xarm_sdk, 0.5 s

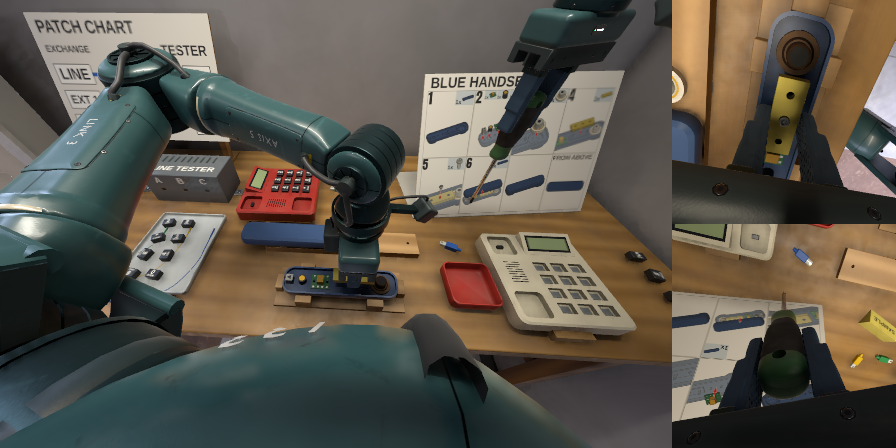R 517 -108 251, 1 1 -100, -68 74 0, 32. L 293 67 64, 1 0 -100, -96 -29 -1, 24. Base. Head 21 48. Camera 103 28 396, 63 24 -74, 35 -94 0
right.set_servo_cartesian([517.5, -107.8, 251.5, -179.9, 0.8, -137.5])
right.set_gripper_position(244)
left.set_servo_cartesian([293.0, 67.5, 64.2, -179.6, -0.1, -72.9])
left.set_gripper_position(184)
base.move(0.0, 0.0, 0.0)
head.move(20.6, 47.9)

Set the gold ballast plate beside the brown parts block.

right.set_servo_cartesian([517.4, -107.8, 251.8, -179.9, 0.8, -137.5])
right.set_gripper_position(1)
left.set_servo_cartesian([363.8, 42.0, 81.1, -179.6, -0.1, -72.9])
left.set_gripper_position(158)
base.move(-0.1, 0.0, 0.0)
